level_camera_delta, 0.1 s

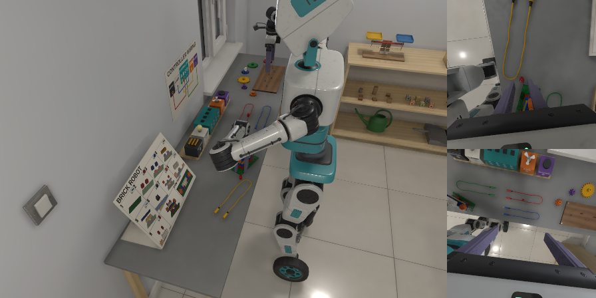R 228 802 1572, 0 100 0, 27 0 96, 128. L 54 1101 1070, 0 100 0, -96 0 27, 36. Base. Camera 1897, -2 67 74, 100 3 0

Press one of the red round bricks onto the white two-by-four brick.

R500500500 L500505500500500500500 B500500500
